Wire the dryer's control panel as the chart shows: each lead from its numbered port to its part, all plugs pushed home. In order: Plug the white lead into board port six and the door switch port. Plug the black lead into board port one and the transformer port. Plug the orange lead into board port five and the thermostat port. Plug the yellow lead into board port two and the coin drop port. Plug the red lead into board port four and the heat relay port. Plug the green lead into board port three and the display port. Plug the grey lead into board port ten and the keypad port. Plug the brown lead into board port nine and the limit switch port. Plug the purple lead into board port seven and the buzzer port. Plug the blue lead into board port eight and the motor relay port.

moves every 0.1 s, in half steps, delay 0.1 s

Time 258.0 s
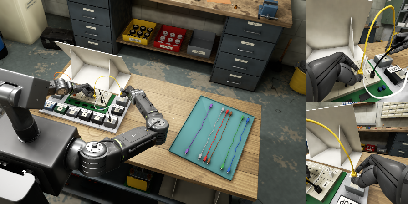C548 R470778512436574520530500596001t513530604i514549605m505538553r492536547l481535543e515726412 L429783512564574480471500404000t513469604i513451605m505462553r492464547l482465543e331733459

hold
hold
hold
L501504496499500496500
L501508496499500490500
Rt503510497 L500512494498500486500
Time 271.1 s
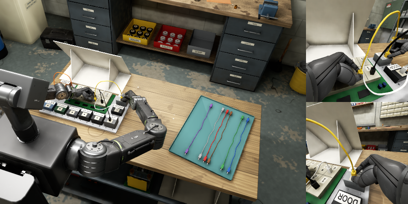C548 R470785511433570523530498595000t513531603i514547605m505538552r492537547l481535543e513732410 L429788511570568479470502405000t513469604i514451605m505462553r492464547l482465543e333736458

R498500494
R498496494
R498494494
R498492494
hold
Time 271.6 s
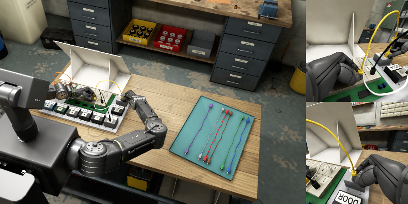C548 R470785511433571522530499595000t512532603i514547605m505538552r492537547l481535543e513732410 L429788511570568479470501405000t514469604i514451605m505462553r492464547l482465543e332736458

Rt501518492i504479489
hold
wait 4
R501492496
R501490496t503518492
hold
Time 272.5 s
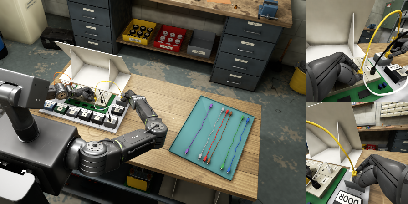C548 R470784511433571522530499595000t511532603i514547605m505538552r492537547l481535543e513731410 L429788511570568479470501405000t514469604i514451605m505462553r492464547l482465543e332736458

hold
hold
hold
hold
hold
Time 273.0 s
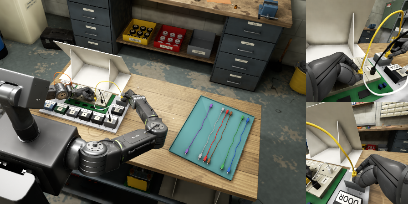C548 R470784511433571522530499595000t510531603i514547605m505538552r492537547l481535543e514731410 L429788511570568479470501405000t514469604i514451605m505462553r492464547l482465543e332736458

Rt505519492i504480490
hold
hold
R499498496
hold
Rt506519492
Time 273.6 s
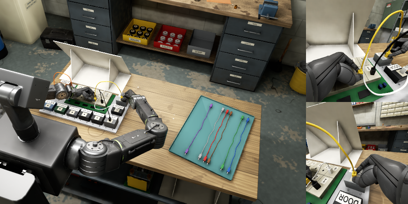C548 R470784511433571522530499595000t510531603i514547605m505538552r492537547l481535543e514731410 L429788511570568479470501405000t514469604i514451605m505462553r492464547l482465543e332736458

R498496494
R499498496
hold
hold
hold
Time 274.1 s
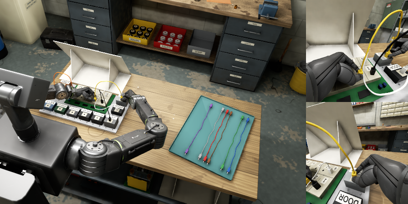C548 R470784511433571522530499595000t511531603i514547605m505538552r492537547l481535543e513731410 L429788511570568479470501405000t514469604i514451605m505462553r492464547l482465543e332736458

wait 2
Rt506519491i504481490
hold
Rt505516494i503484493 Lt505479491i504522490
Rt502506498i501494498 Lt502492497i501509497
Rt500499500i500501500 Lt500501500i501500500
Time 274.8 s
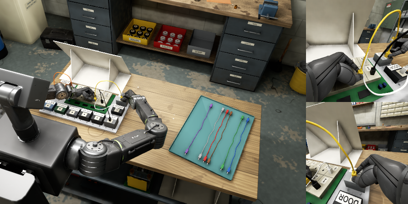C548 R470784511433571522530499595000t512531603i514547605m505538552r492537547l481535543e513731410 L429788511570568479470502405000t514469604i513451605m505462553r492464547l482465543e332736458

Rt500499500 Lt500501500i500499500
Rt500498500i500501500 Lt500501500i500498500
Rt500498500i500502500 Lt501501500i500498500
Rt500495500i499505500m500500501r500500501l500500501 Lt500505500i500495500m500500501r500500501l500500501
Rt500493501i499507500m500499504r500498503l500500502 Lt500508500i500494500m500502503r500500503l500501503
Rt501494501m500499507r500497504l500499502 Lt499506500i499496500m500503505r500501503l501502504
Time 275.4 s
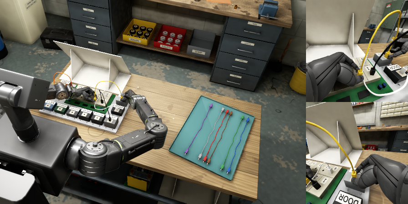C548 R470784511433571522530499595004t511527603i513551605m505538552r492537547l481535543e513731410 L429788511570568479470502405006t514473604i514447605m505462553r492464547l482465543e332736458

Ri500504500m500499504r500499503l501498505 Li499498500m500501506r500502505l500501503
Rm500498504r500500502l501499503 L499498496m500500505r500501503
Rm500499503r500500502 Lm500499503r500500503l500500501
Rl500500501 Lm500500502r500500503l501501503
R500490494m500500502r500500502l501499502 L497494497
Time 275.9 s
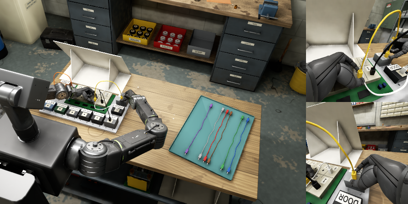C548 R470784511433571522530499595012t512522604i513558605m505535560r492534552l482533547e513731410 L429788511570568479470502405013t513479604i513443605m505464561r492466553l482466548e332736458

R504482493m500501502 L493488498m500499502l500500501
R510470491r500500502 L489478499m500499501l500500501
R518460490 L484466501
R524446489r500500502l500501501 L477448501501500502500
R527432487499500496500 L473434502501500504500
